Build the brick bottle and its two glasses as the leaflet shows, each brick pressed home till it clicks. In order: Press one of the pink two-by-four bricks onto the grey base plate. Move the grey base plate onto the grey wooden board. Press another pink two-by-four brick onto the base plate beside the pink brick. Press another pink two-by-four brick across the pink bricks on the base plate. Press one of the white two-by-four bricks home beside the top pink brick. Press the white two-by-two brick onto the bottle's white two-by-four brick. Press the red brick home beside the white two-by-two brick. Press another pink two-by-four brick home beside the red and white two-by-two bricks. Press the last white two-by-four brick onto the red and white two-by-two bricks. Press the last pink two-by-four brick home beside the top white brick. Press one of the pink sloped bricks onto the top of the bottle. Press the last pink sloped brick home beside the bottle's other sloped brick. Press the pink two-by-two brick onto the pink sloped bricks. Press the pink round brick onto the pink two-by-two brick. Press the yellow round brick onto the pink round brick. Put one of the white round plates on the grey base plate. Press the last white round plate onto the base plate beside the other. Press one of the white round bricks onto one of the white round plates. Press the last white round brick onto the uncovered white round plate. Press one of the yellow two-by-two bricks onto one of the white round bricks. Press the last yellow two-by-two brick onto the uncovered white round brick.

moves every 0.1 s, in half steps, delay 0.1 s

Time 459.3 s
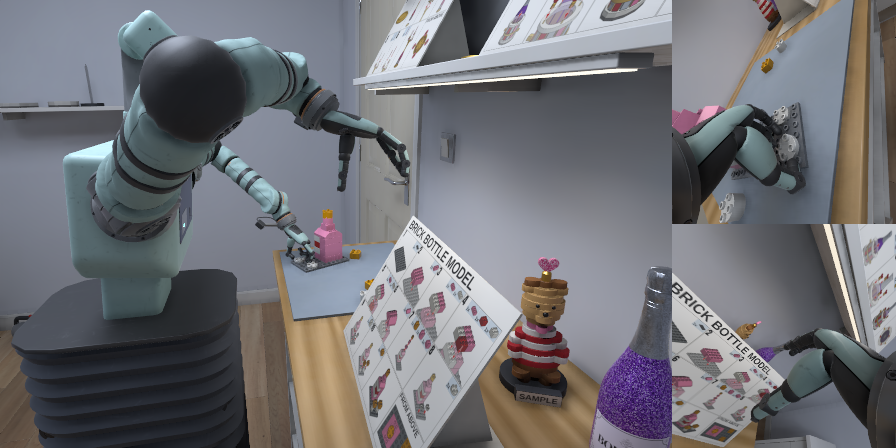C517 R510532414521595476597476492081t513490603i518589604m503589605e464500353 L468623557500600500413500549026t513487591i513434592m505463562e394539595

hold
L497498499
L497502499
hold
L497498499
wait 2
Lt501495500i501505500
hold
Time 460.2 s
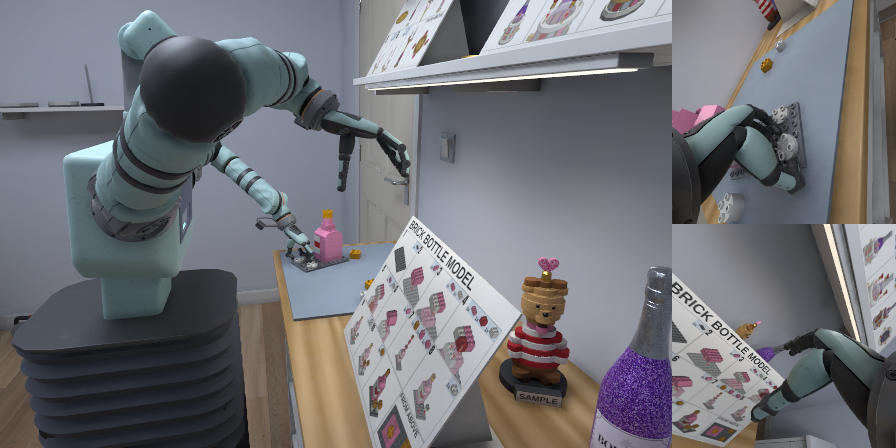C517 R510532414521595476597476492081t513490603i518589604m503589605e464500353 L468624557500600500413500549026t513487590i513434592m505463562e394539595

Li501505500
Li500505500
Li499500500
Lt500499500i500499500
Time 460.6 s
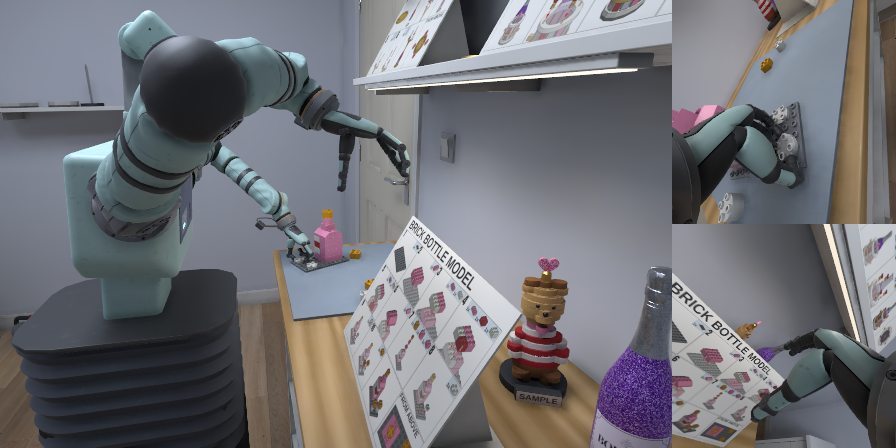C517 R511532414521595476597476492081t513490603i518589604m503589605e464500353 L468624557500600500413500549018t514482590i514440592m505463562e394539595

Lt500501500i500502499
Lt500499500i501505499m500500499
Lt500498499i501506498m500500497
Li501505499
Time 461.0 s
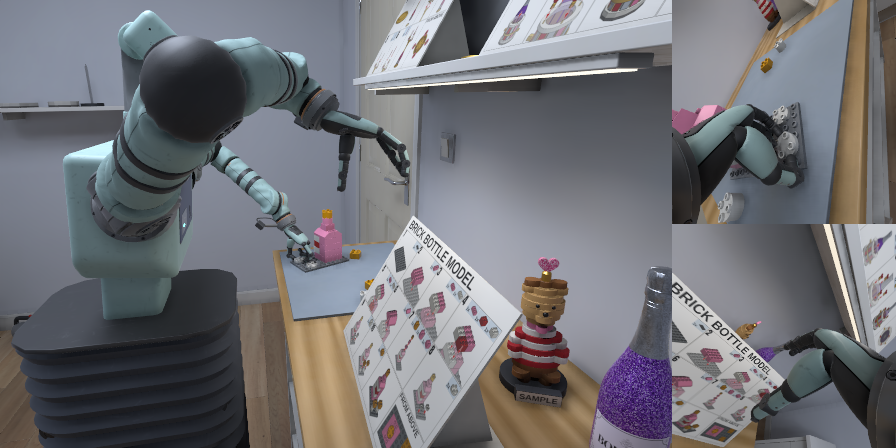C517 R510532414521595476597476493081t513490603i518589604m503589605e464500353 L468624557500600500413500549018t514482590i514441591m505463562e394539595

Lt501496499m500500497
Lm500500497
Li500504499
Lm500500497
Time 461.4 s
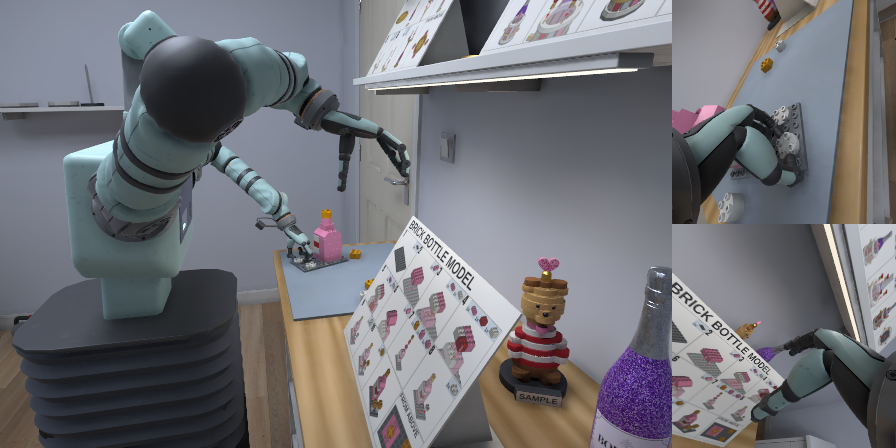C517 R510532414521595476597476493081t513490603i518589604m503589605e464500353 L468624557500600500413500549016t514481590i514441592m505463558e394539595

hold
hold
L499494498i501505498m500500498
L497488499
L497486499
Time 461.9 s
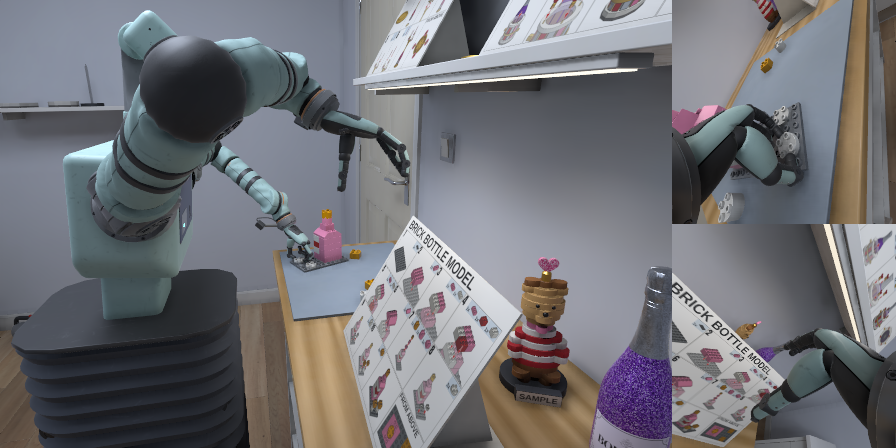C517 R510532414521595476597476492081t513490603i518589604m503589605e464500353 L468623557500600500413500549016t514481590i514442591m505463555e393538595

L500488500500502500500
L501494504501512502500
L502496510501522502500
L502496512500528500500
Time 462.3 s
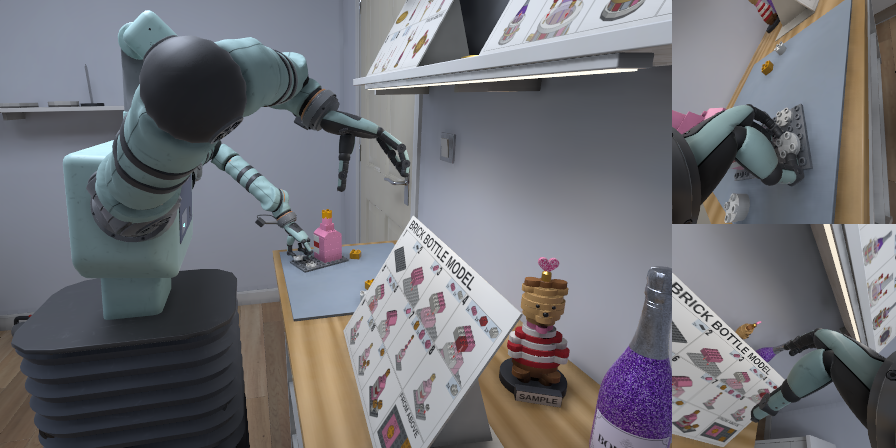C517 R510532414521595476597476492081t513490603i518589604m503589605e464500353 L468622558499600500416499555016t514481590i514442591m505463554e394537595

L502496512499530498500
L502496512499528498500
L501496508500524500500
L499498504500514500500
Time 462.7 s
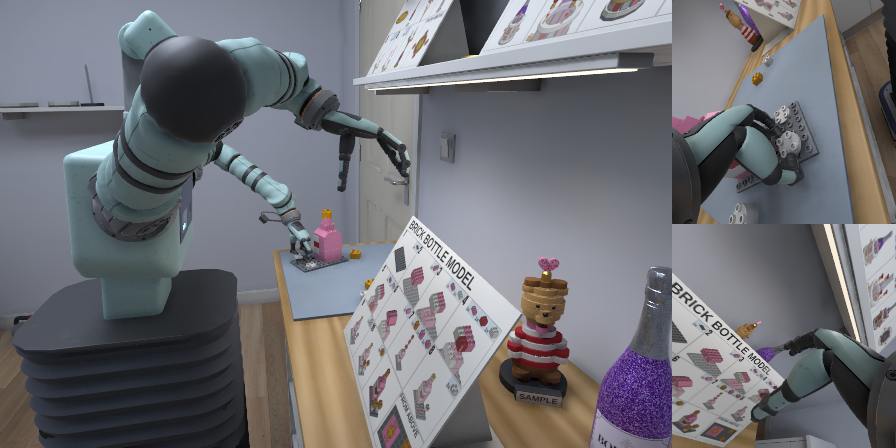C517 R510532414521595476597476493081t513490603i518589604m503589605e464500353 L469622561500600500430500571015t514481590i514443591m505463554e395539595

L498502501
L497504499
L497502499
L497500499
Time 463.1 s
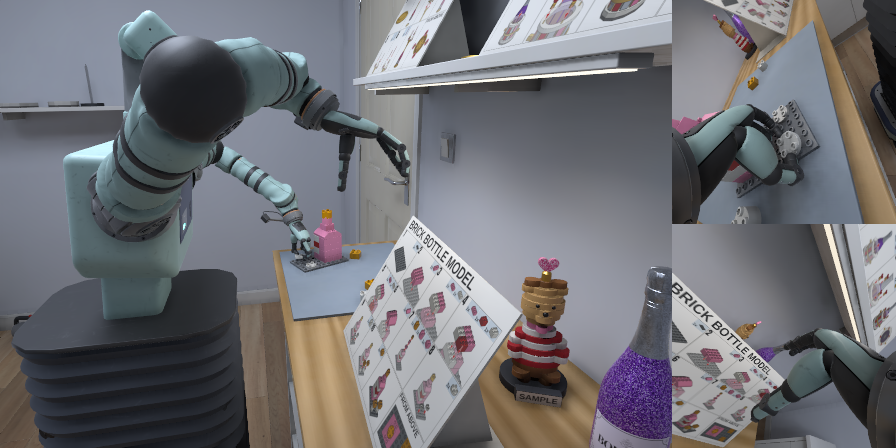C517 R510532414521595476597476493081t513490603i518589604m503589605e464500353 L469623562499600500433500574015t514481590i514443591m505463554e395541595

hold
hold
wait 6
L501496502
hold
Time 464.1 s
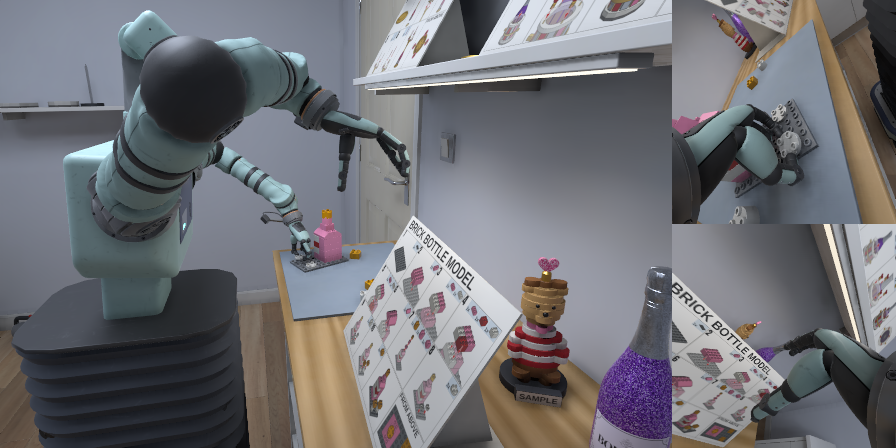C517 R510532414521595476597476493081t513490603i518589604m503589605e464500353 L469623562499600500433500574015t514481590i514443591m505463554e395541595

L503496501500502500500t499498499i500503500
hold
L500498500500502500500
Lt500496499i501504499
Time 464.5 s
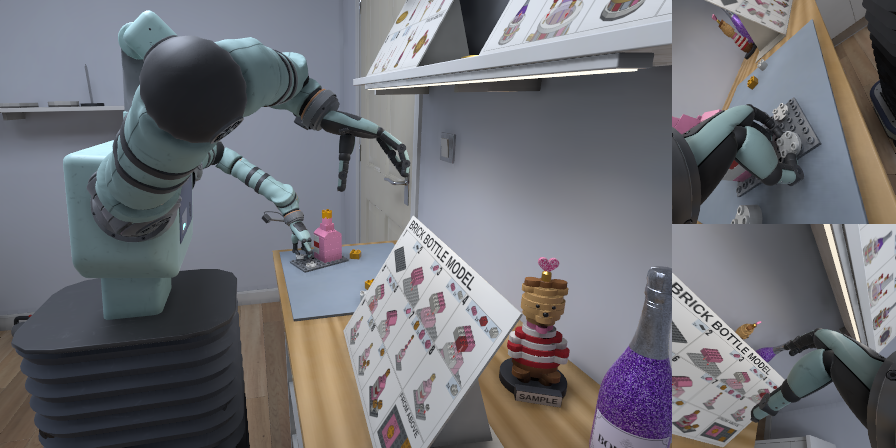C517 R510532414521595476597476493081t513490603i518589604m503589605e464500353 L470623562499600500433500575015t514480590i514442591m505463554e396541596

hold
hold
hold
hold
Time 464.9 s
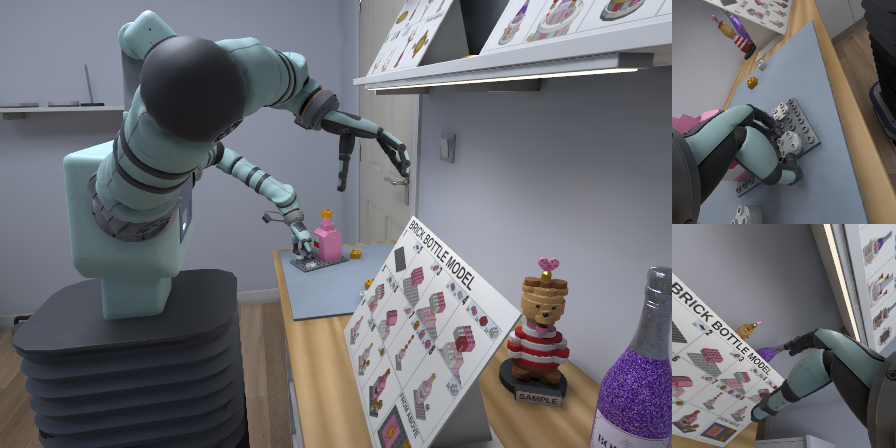C517 R510532414521595476597476492081t513490603i518589604m503589605e464500353 L470623562499600500434500575015t514480591i515442592m505463554e396541595

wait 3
L497496499500498500500
L497496497
L497498497500498500500
L497500499
hold
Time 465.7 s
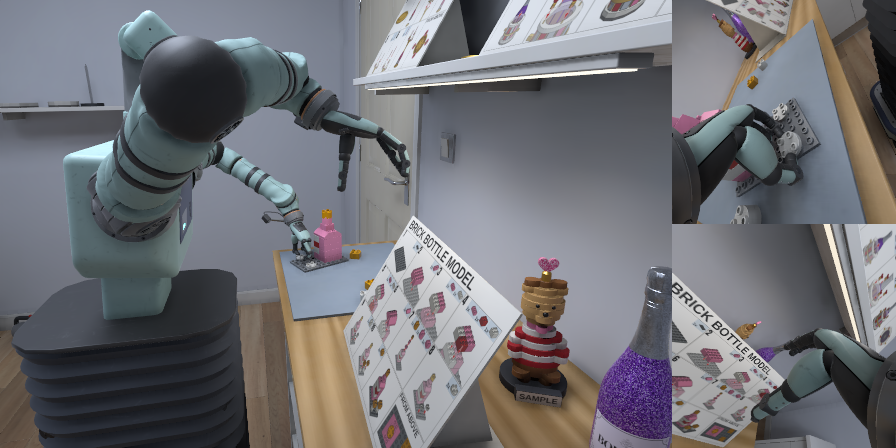C517 R510532414521595476597476492081t513490603i518589604m503589605e464500353 L469623562499600500433500574015t514480591i515442592m505463554e395541596

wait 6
Lt500497498
Lt500499500i500501500
Lt500501500i500499500
Lt500502500i500499500
Lt500503500i500498500
Lt500503500i500497500
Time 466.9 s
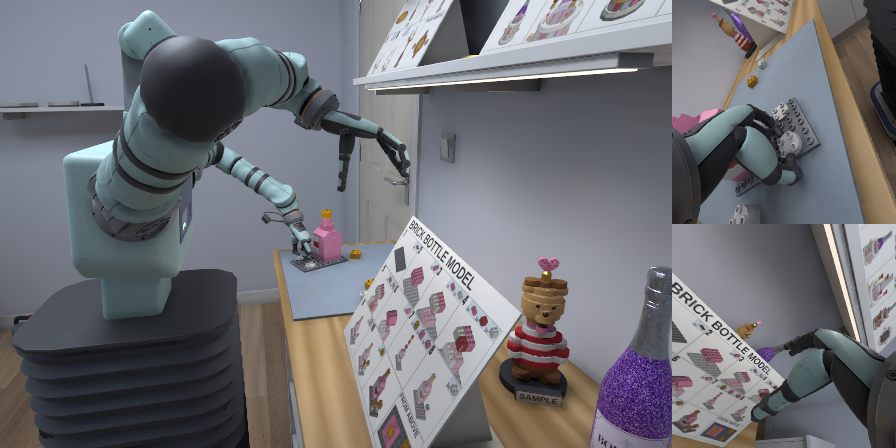C517 R510532414521595476597476492081t513490603i518589604m503589605e464500353 L469623562499600500433500574016t514481591i515441592m505463554e395541596

Lt499505500i499495500m500500501
Lt499503500m500500504
Lm500500505
Lm500500505
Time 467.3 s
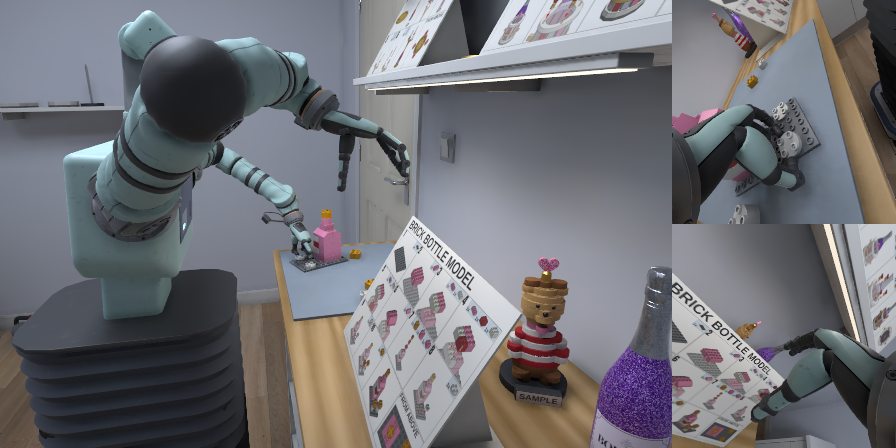C517 R510532414521595476597476493081t513490603i518589604m503589605e464500353 L469623562499600500433500574023t513486591i514436592m505463556e395541596

Lm500500504
Lm500500503
Lm500500502
hold
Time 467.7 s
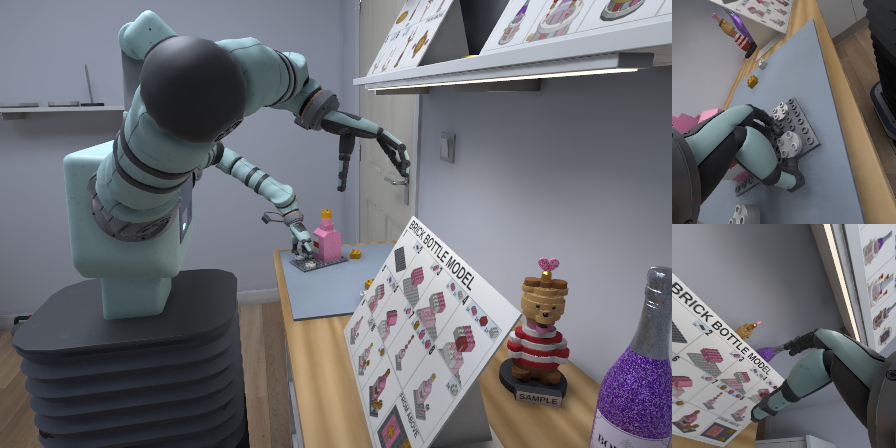C517 R510532414521595476597476493081t513490603i518589604m503589605e464500353 L469623562499600500433500574023t513486591i514436592m505463562e395541596

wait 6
L497492499
L497486499
L497482497502510499500
L497482492502518499500
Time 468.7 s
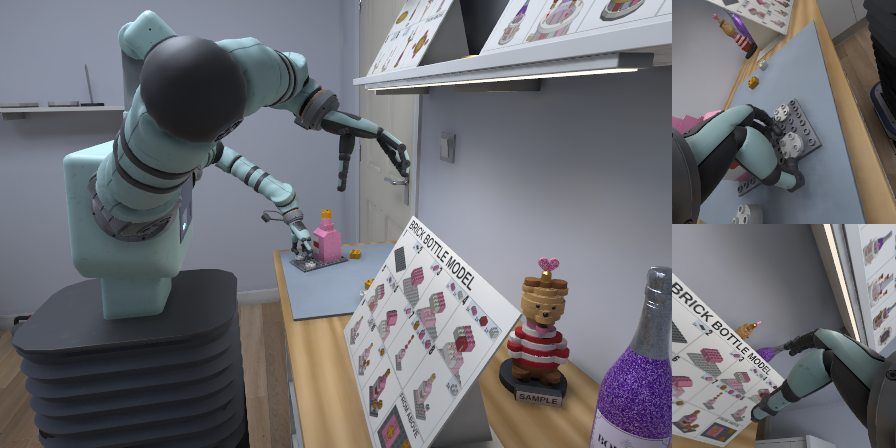C517 R510532414521595476597476492081t513490603i518589604m503589605e464500353 L469621562499600500435500576023t513486591i514436592m505463562e395540595

L497486492500522500500
L498490494500520500500
L499494496499512498500
hold
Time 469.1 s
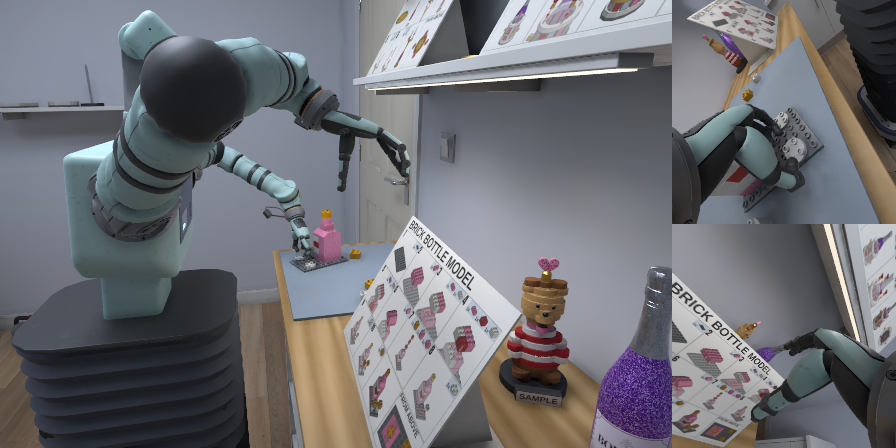C517 R511532414521595476597476493081t513490603i518589604m503589605e464500353 L469619561500600500445500584023t513486591i514436592m505463562e396541596

hold
Lt501497500i500503500
Lt501495500i500505500
Li501505500
Li501505500
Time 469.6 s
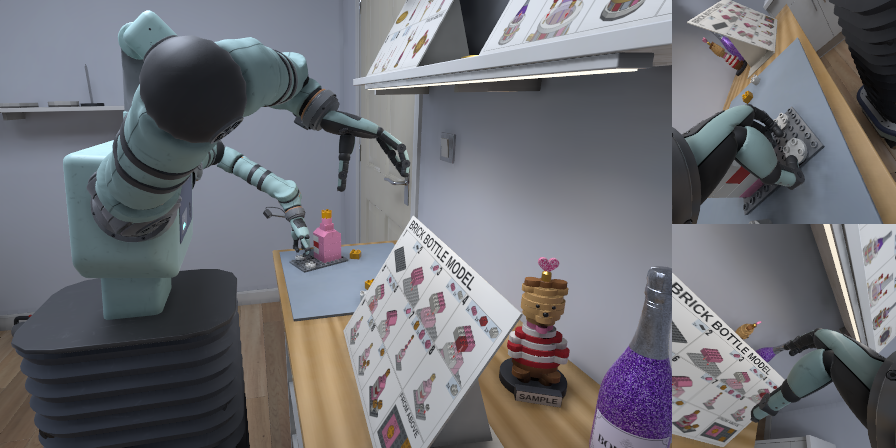C517 R510532414521595476597476492081t513490603i518589604m503589605e464500353 L469619561500600500446500584017t514482591i514440592m505463562e396541596

Li500505500
Lt500498500i500505500
Lt500497500i500505500
Lt501496500i501505500
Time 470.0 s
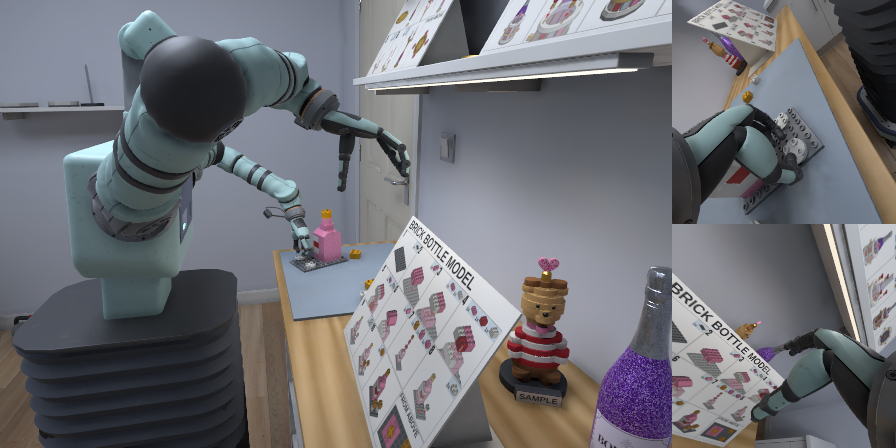C517 R510532414521595476597476493081t513490603i518589604m503589605e464500353 L469619561500600500446500584012t514479591i515446592m505463562e396541596

Lt501496500i501505500
Lt501496500i501505500
Lt500497500i500505500
Lt500497500i500505500
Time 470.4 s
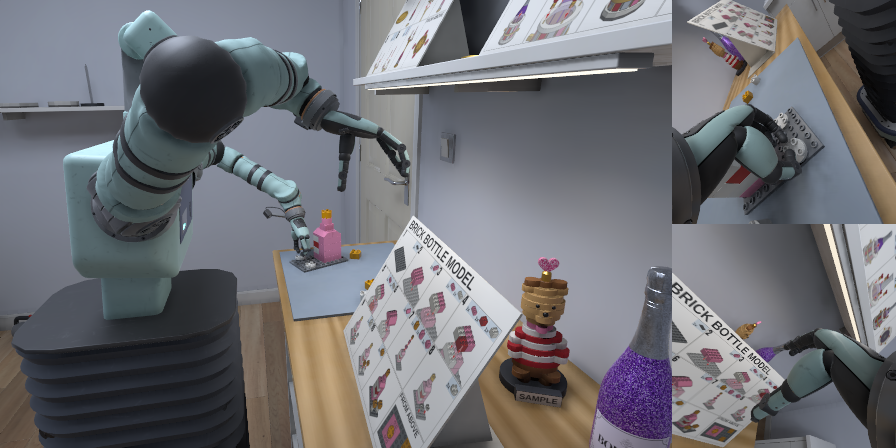C517 R510532414521595476597476493081t513490603i518589604m503589605e464500353 L469619561500600500446500584005t515475591i516451592m505463562e396541596

Lt500497500i501505500
Lt500497499i501504499
Lt500496499
Lt500495500
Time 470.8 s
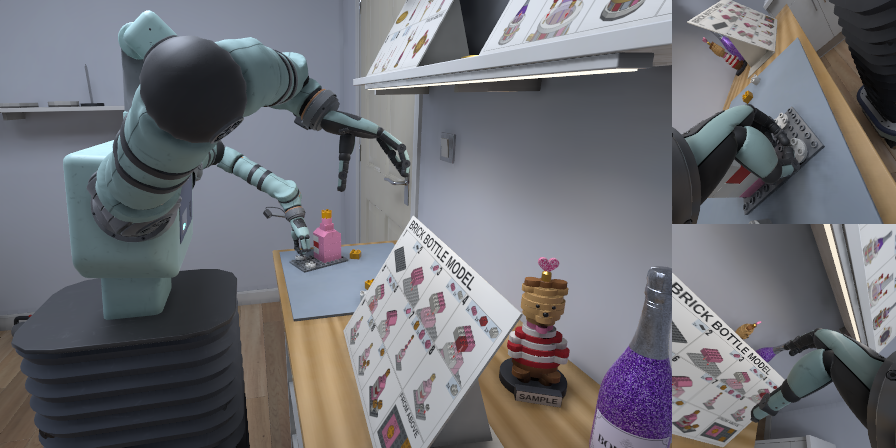C517 R510532414521595476597476493081t513490603i518589604m503589605e464500353 L469619561500600500446500584000t515471590i516457591m505463562e396541596

hold
Lt500496500
Lt500495500
Lt500500499
Lt501495497i501506497m500500499
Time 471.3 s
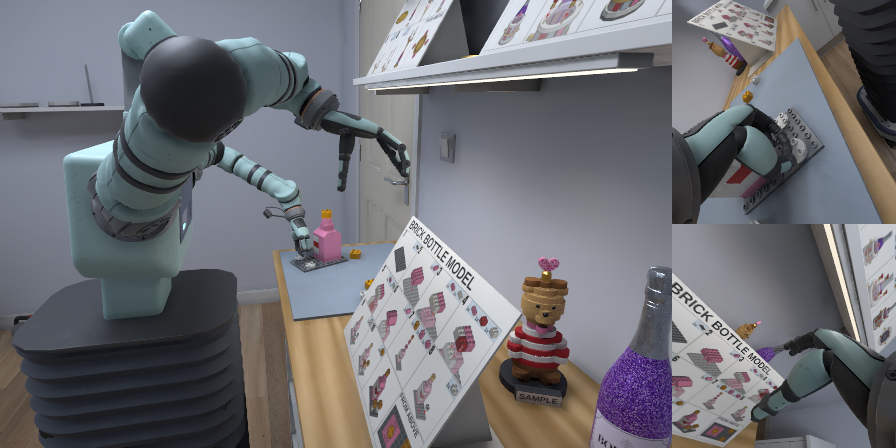C517 R510532414521595476597476493081t513490603i518589604m503589605e464500353 L469619561500600500446500584000t515466591i516457592m505463562e396541596

Lt502487491i503514491m500500497
Lt504479485i504519484
Lt504478483i504519482m500500497
Lm500500497
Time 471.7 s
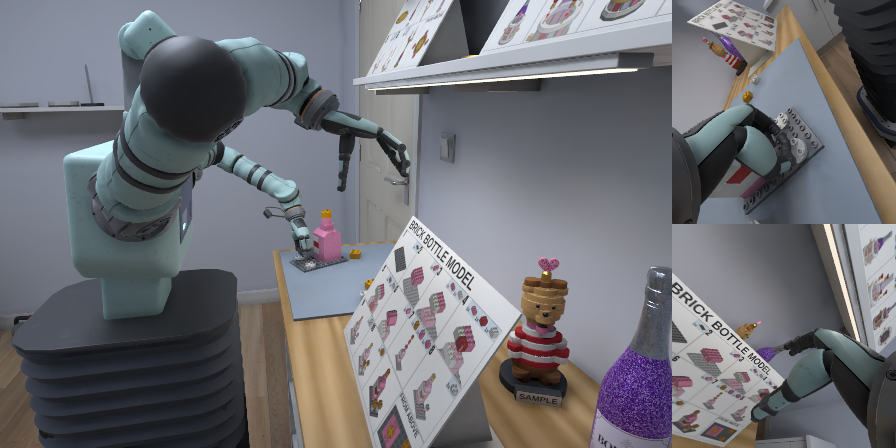C517 R510532414521595476597476493081t513490603i518589604m503589605e464500353 L469619561500600500446500584000t514466590i516459591m505463559e396541596

Lt505478483i505519482
Lm500500497
L497500499
L497502499501502502500t505479484i505518483m500500498
L497504499m500500498
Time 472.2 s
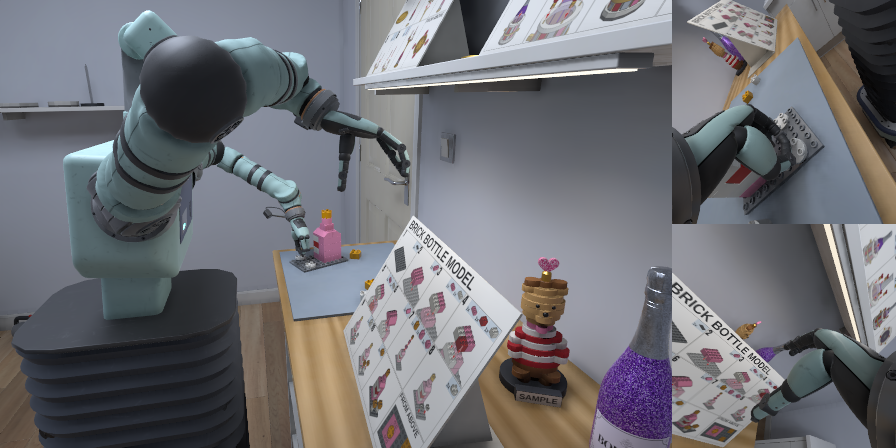C517 R510532414521595476597476492081t513490603i518589604m503589605e464500353 L469620561500600500446500584000t514465590i516459591m505463555e396542596

L499504498m500499498
L497504499
L497502499i505519483
L499502498
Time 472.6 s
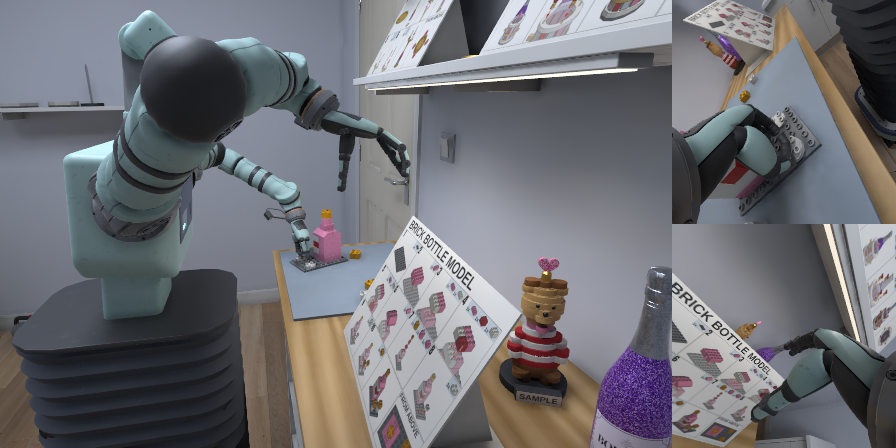C517 R511532414521595476597476493081t513490603i518589604m503589605e464500353 L469621561499600500446499584000t514465590i516458591m505462553e396543595

L499504498
Li505518484
hold
hold
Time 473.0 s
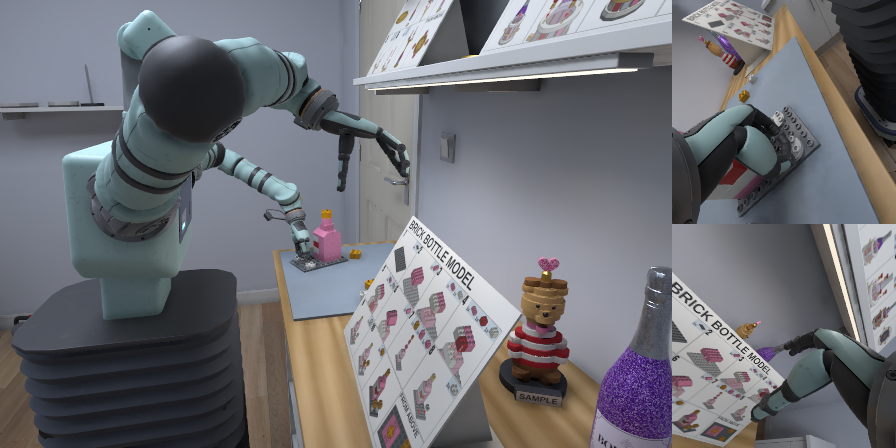C517 R510532414521595476597476492081t513490603i518589604m503589605e464500353 L469622561499600500446499584000t514465590i516459591m505462553e397543595

Li505518483
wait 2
Li505519483
hold
L498502501
L499504503
L499506503
L499508503
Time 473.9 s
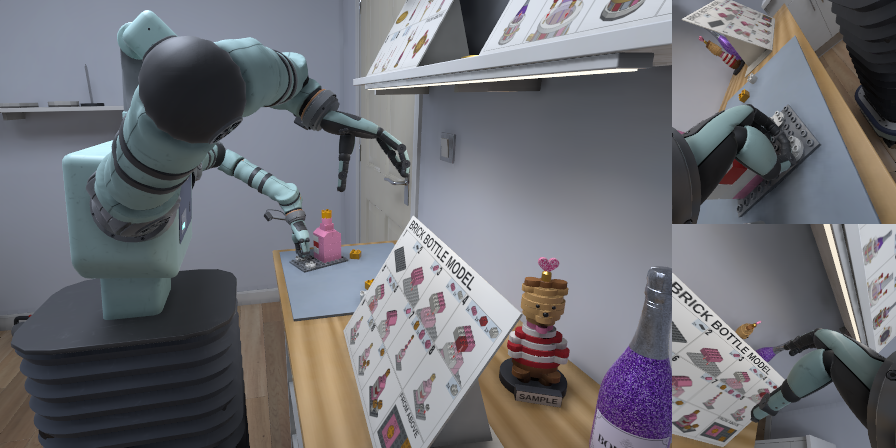C517 R510532414521595476597476492081t513490603i518589604m503589605e464500353 L469622561499600500446499584000t514465590i516459591m505462553e397543595

L499510503
L499514503t505478483
hold
Li505519483
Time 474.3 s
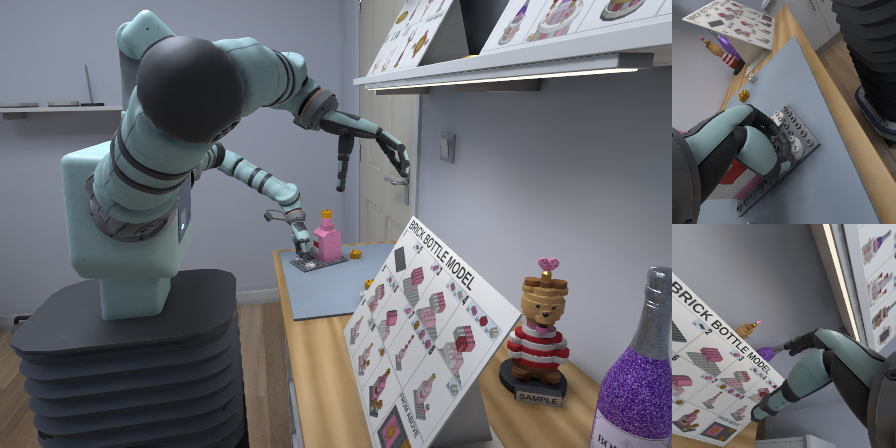C517 R510532414521595476597476492081t513490603i518589604m503589605e464500353 L469622561500600500446500584000t514465590i516459591m505462553e397544595

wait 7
L497508503
L497502503
L498498501
L498496501
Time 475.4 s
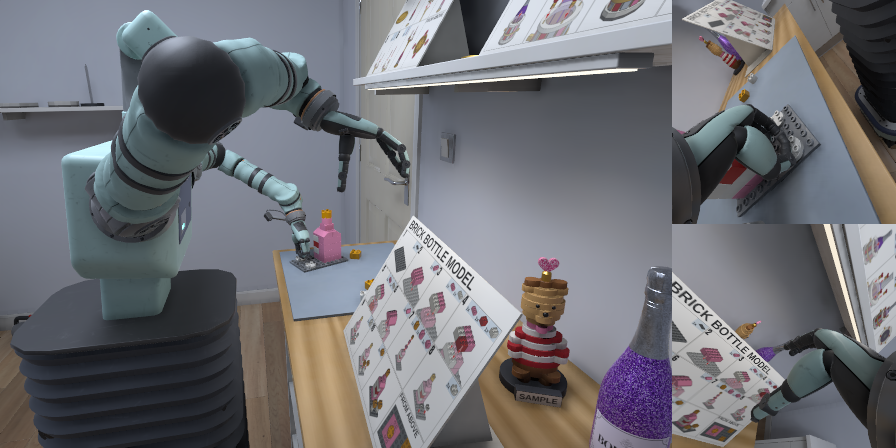C517 R511532414521595476597476492081t513490603i518589604m503589605e464500353 L469622561499600500446500584000t514465590i516459591m505462553e397544595

L496496506t504479484i504518484
L494496506t503484489i503514489
L495496504
Lt504483488i504515487
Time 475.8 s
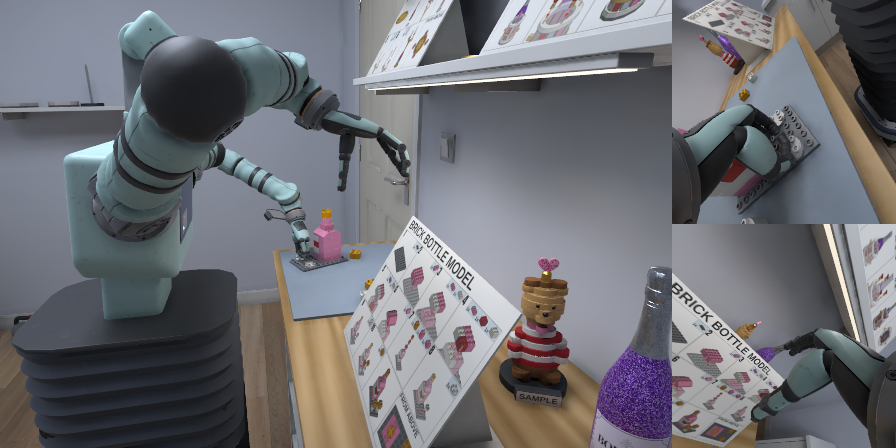C517 R510532414521595476597476493081t513490603i518589604m503589605e464500353 L468622562499600500446499584000t514465590i516458591m505462553e396543595

L497500499t504481486i504517485
L499504498t504480485
L499508498i504518484
L499512498
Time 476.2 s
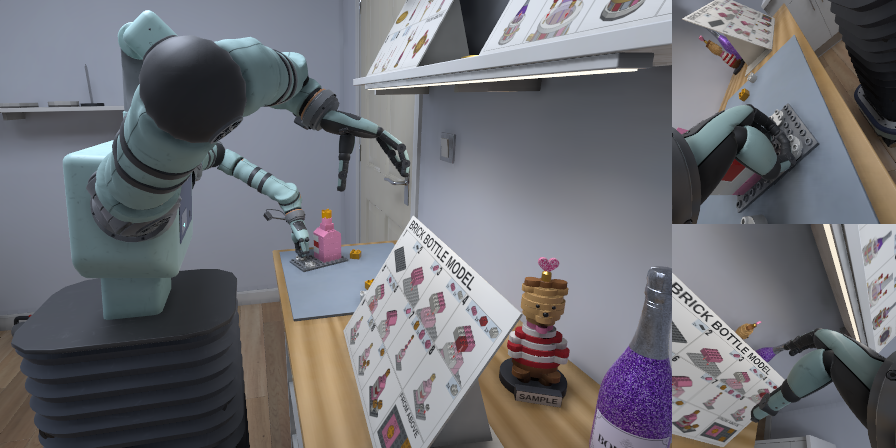C517 R510532414521595476597476492081t513490603i518589604m503589605e464500353 L468622562499600500446499584000t514465590i516459591m505462553e396543595

L497514499t505479484i505519483
L497514499t505478483i505519482
hold
L497514497500500500500
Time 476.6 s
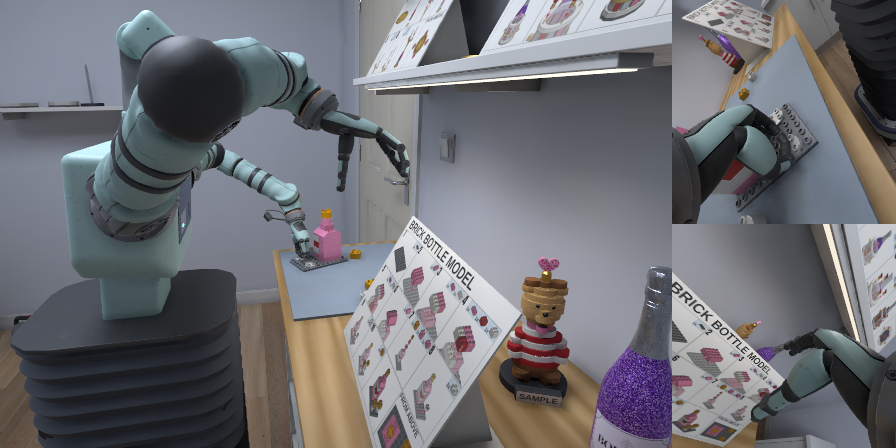C517 R510532414521595476597476492081t513490603i518589604m503589605e464500353 L468622562500600501446499584000t514465590i516458591m505462553e396544595

hold
hold
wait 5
L497508499
L497500499
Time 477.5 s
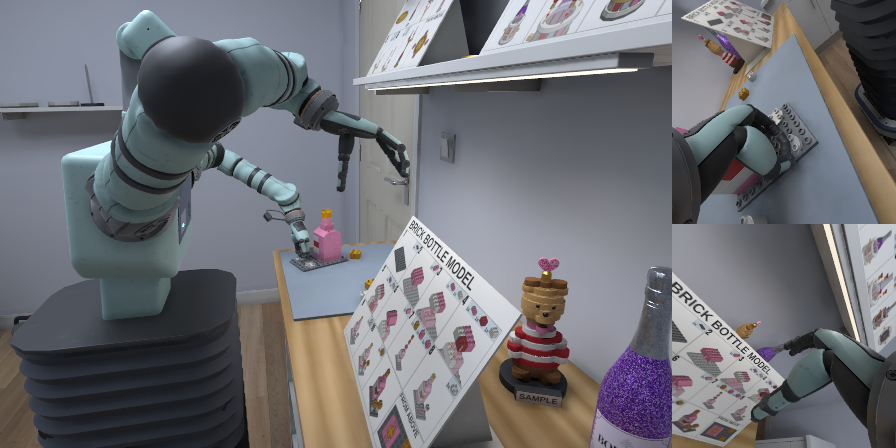C517 R510532414521595476597476492081t513490603i518589604m503589605e464500353 L468622562500600501446499584000t514465590i516458591m505462553e396544595

L497494499
L497486499
L496474499t504481486i504517486
L493468498i504517485
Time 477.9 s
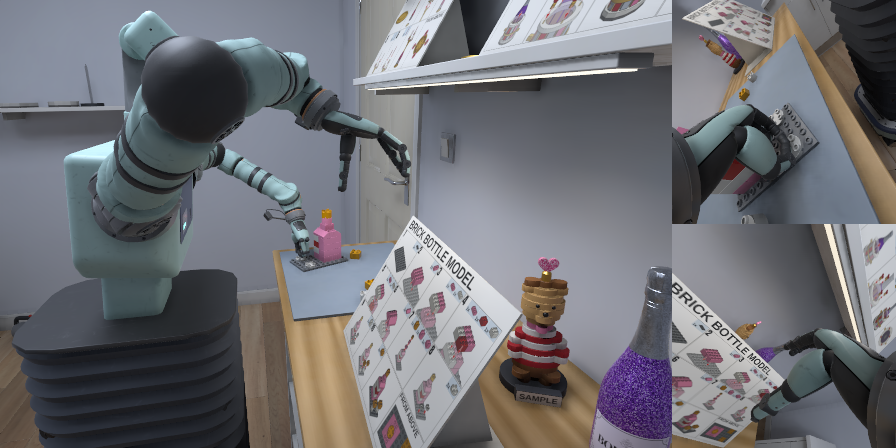C517 R511532414521595476597476493081t513490603i518589604m503589605e464500353 L468621563500600501446499584000t514465590i516458591m505462553e395541595

L486468503t504480485
L482472509
L488484507
hold
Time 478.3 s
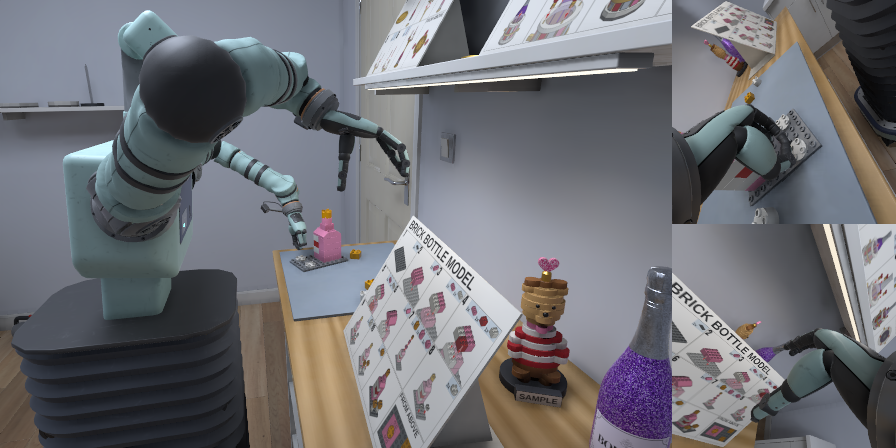C517 R510532414521595476597476492081t513490603i518589604m503589605e464500353 L466615564500600501446499584000t514465590i516458591m505462553e393535595

hold
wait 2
Lt504481487i504517487
Lt502488497i501507500m500502507
Lt500505511i499487514m499498528
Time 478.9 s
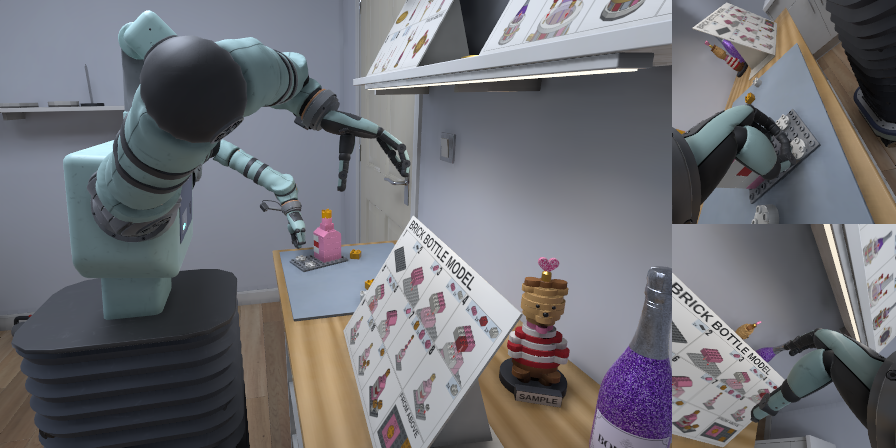C517 R510532414521595476597476493081t513490603i518589604m503589605e464500353 L466615564500600500446499584000t514465591i516458592m505462553e393536595

Lt499530515i500465515m498474547
Lt498543509i501457507m498452542
Lt499534503i502471500
Lt500521497i502486497
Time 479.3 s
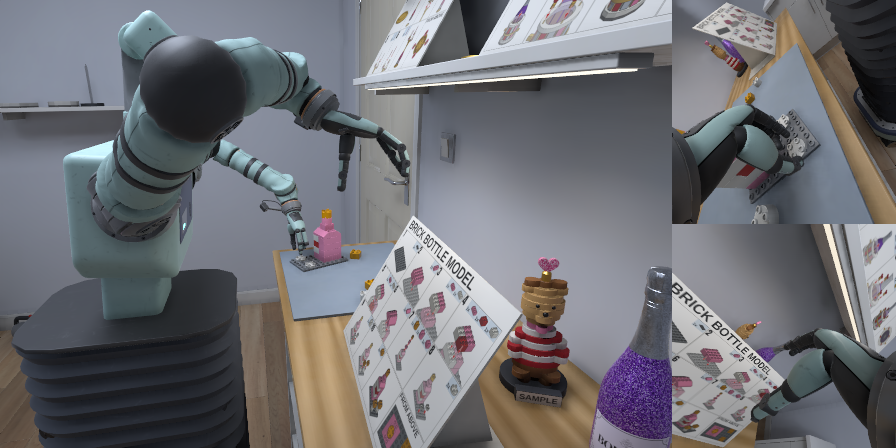C517 R510532414521595476597476492081t513490603i518589604m503589605e464500353 L466615564500600500446499584042t513489606i516427607m503442600e393536595

Lt500510498i501493498m500487500
Lm500491500
hold
hold
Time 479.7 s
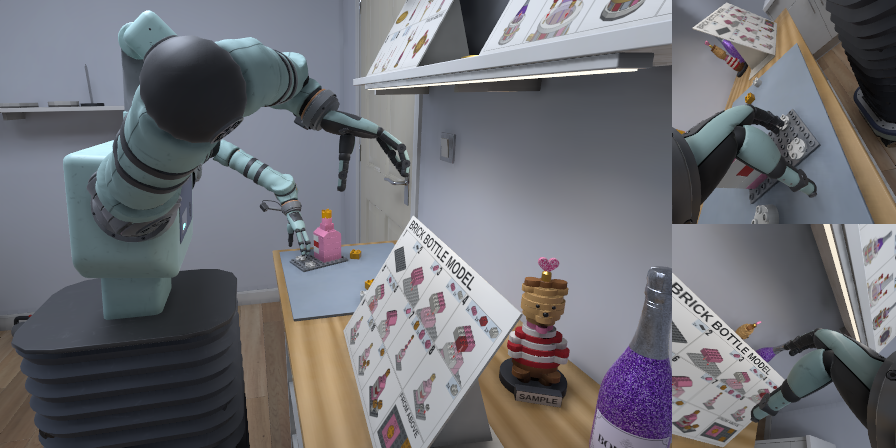C517 R510532414521595476597476493081t513490603i518589604m503589605e464500353 L466615564500600500446499584081t512510603i518412604m503413605e393536595

L486494520t500496501i500508501m500505500
L474490541500498500500t500490501i500514501m500511500
L473492544500488500500t500486501i500515501m500512500
L478494540500478500500t500487500i500512500m500512500
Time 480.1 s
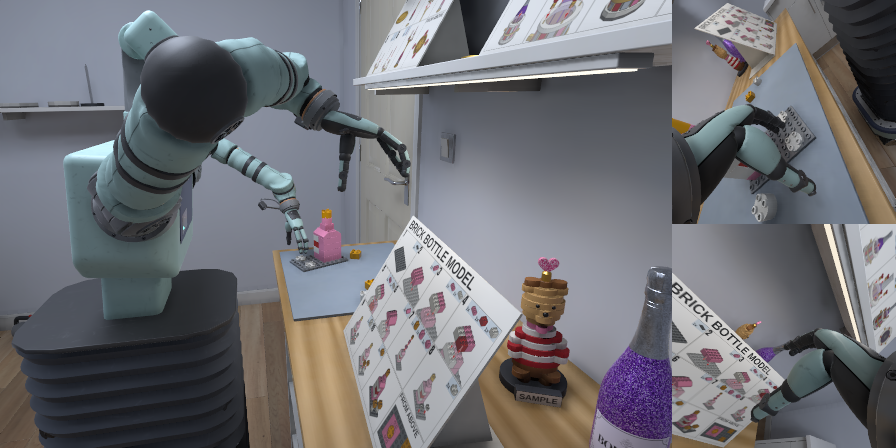C517 R511532414521595476597476493081t513490603i518589604m503589605e464500353 L463614570500600500445500583071t512504604i518422605m503418605e390531594

L488494536500472500500t500489500i500505500m500511500
L496494531500470500500t500495500i500504500m500505500
L504494528500470500500t500499500i500501500
L508496527500470500500t501492500i500506500m500501500
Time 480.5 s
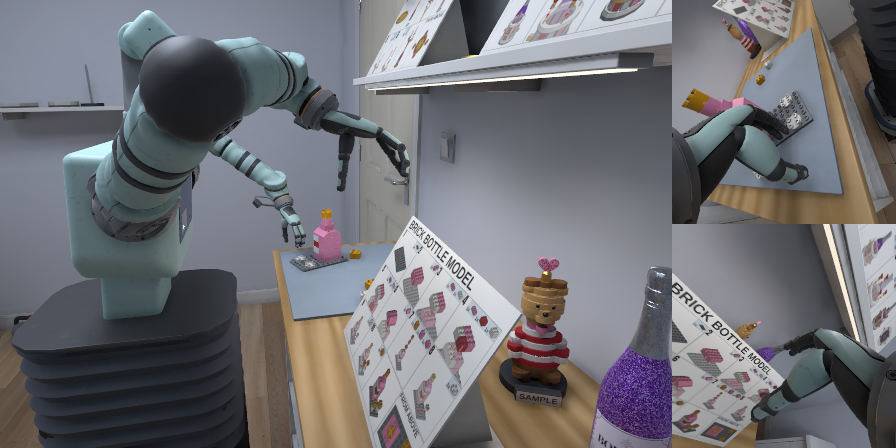C517 R510532414521595476597476492081t513490603i518589604m503589605e464500353 L461613578500600500428500570050t512492604i517430605m503429605e388525593

L511496526502470499500t500498500i500501500m500502500
L517496524502470499500t500494500i500504500m500503500
L522496520500470500500t500502500i500498500m500502500
L525496516500470500500
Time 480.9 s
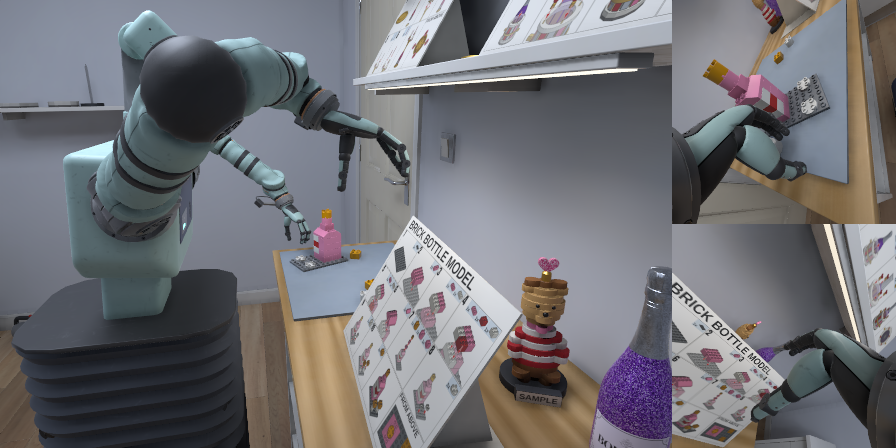C517 R510532414521595476597476493081t513490603i518589604m503589605e464500353 L464613584499600500414500551042t513487605i517434605m503431605e389525593

L524496515500468500500
L527496509502468499500
L529498502502470499500
L528498496500470500500
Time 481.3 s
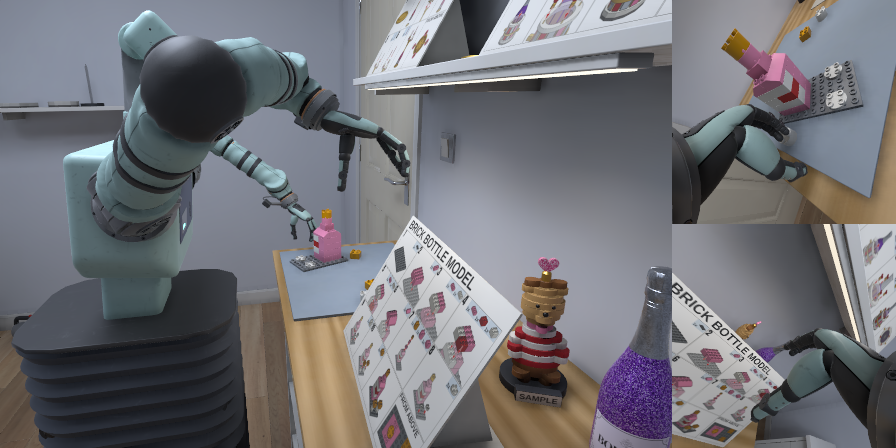C517 R510532414521595476597476493081t513490603i518589604m503589605e464500353 L471613587499600500404499530046t513490605i517432605m503432605e390528594

L530498494500470500500
L531496493501472497500
L533496492501480497500
L531498491e520522503
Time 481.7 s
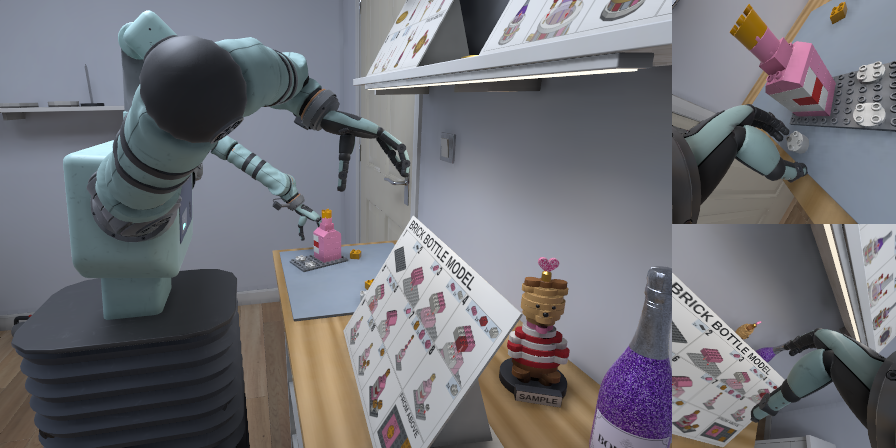C517 R510532414521595476597476493081t513490603i518589604m503589605e464500353 L478614585499600500400500509046t513490605i517431605m503432605e394532595

L517500494
L505498496
hold
hold
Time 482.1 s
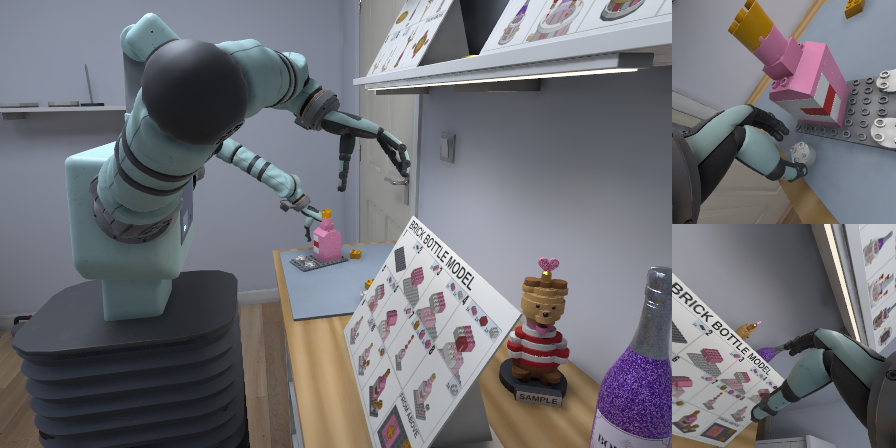C517 R511532414521595476597476493081t513490603i518589604m503589605e464500353 L482614584500600500400500507046t513490605i517431605m503432605e395533595

hold
hold
hold
hold
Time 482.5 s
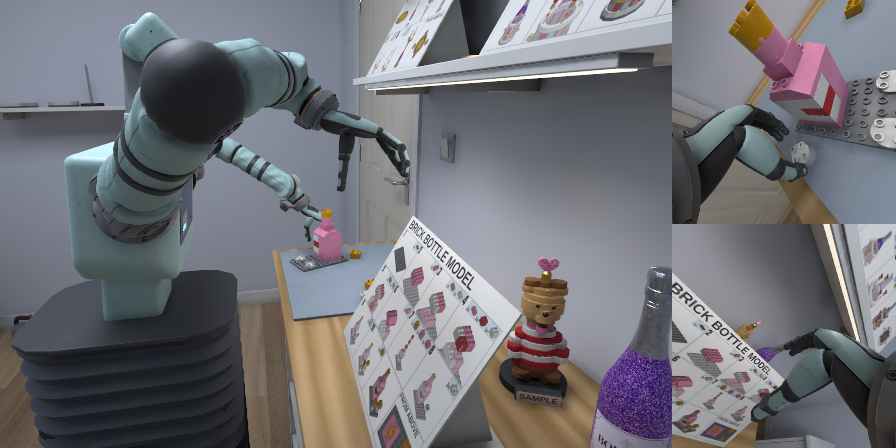C517 R510532414521595476597476492081t513490603i518589604m503589605e464500353 L482614584500600500400500507046t513490605i517431605m503432605e395533595

hold
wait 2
L497506499
L497516499
L500524500
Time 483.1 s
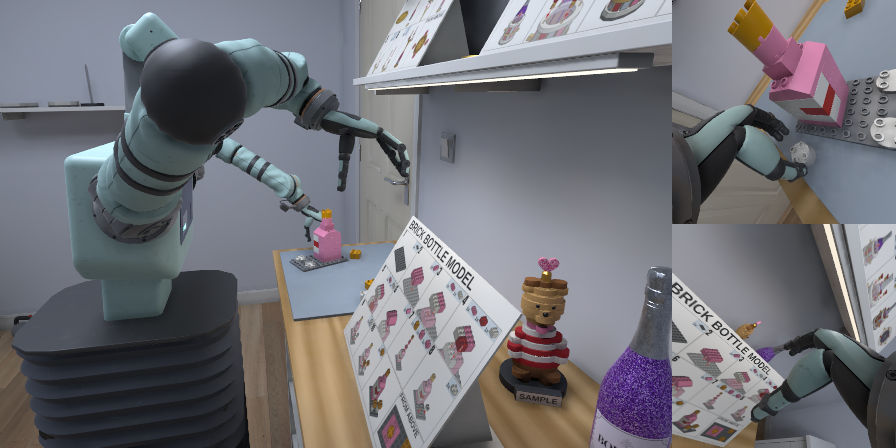C517 R510532414521595476597476493081t513490603i518589604m503589605e464500353 L481615584500600500400500507046t513490605i517431605m503432605e396535595

L500526500
L500520500
L499512498
L499504498
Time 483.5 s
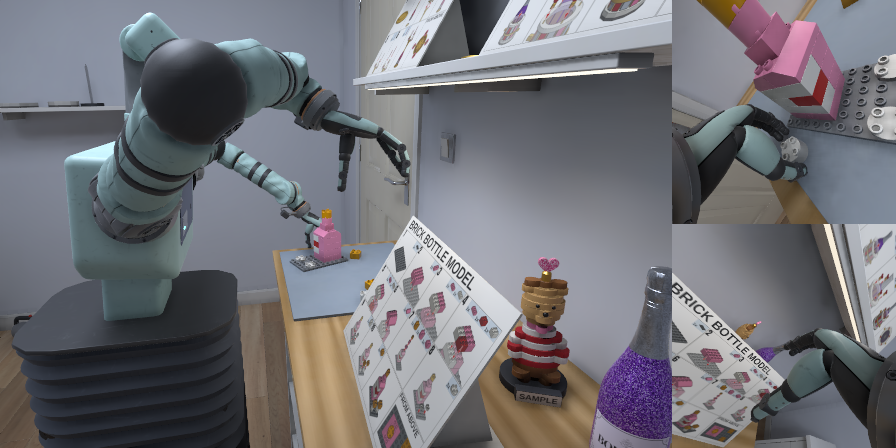C517 R511532414521595476597476493081t513490603i518589604m503589605e464500353 L482621585500600500400500507046t513490605i517431605m503432605e397538595

hold
hold
Lt500497500i500503500m500503500
L497498499t500495500i500505500m500505500
Lt500495500i500505500m500505500
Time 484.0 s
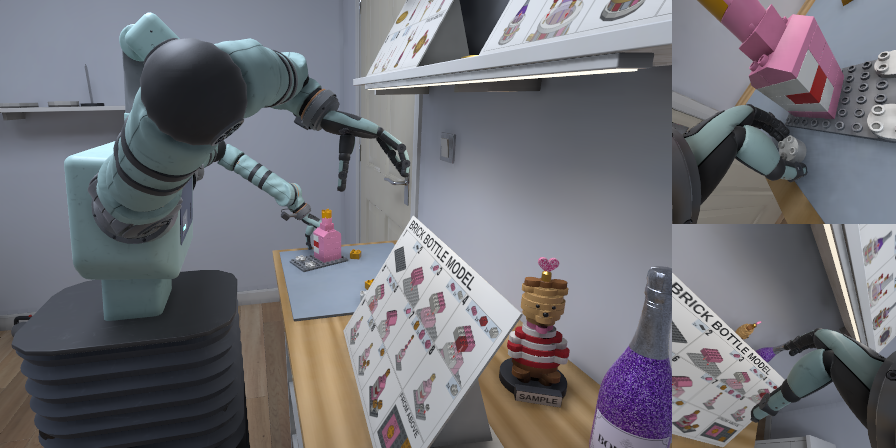C517 R510532414521595476597476492081t513490603i518589604m503589605e464500353 L482621585500600500400500507041t513488605i517434605m503434605e397539595

Lt500495500i500505500m500505500
Lt500496500i500505500m500505500
Lt500496500i500504500
hold
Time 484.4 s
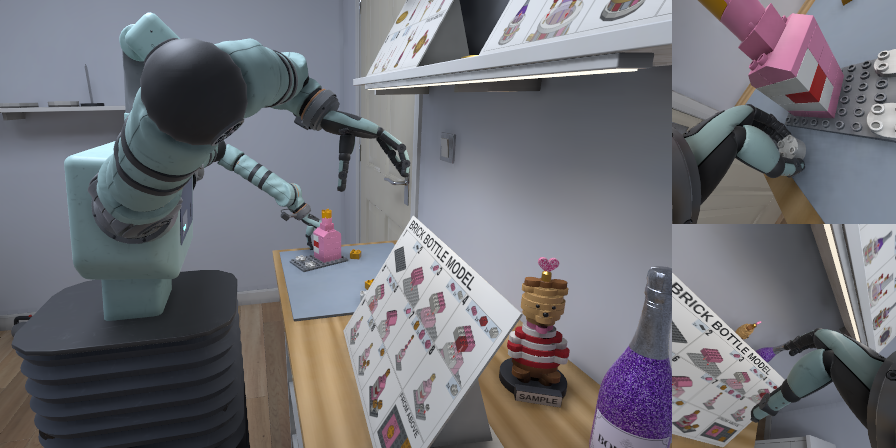C517 R510532414521595476597476493081t513490603i518589604m503589605e464500353 L482621585500600500400500507030t513483605i517440605m503440605e397539596

Lt501487497i500509498m500505498
Lt502478494i500514496m500507498
Lt501481495
Lt501485496i499511497
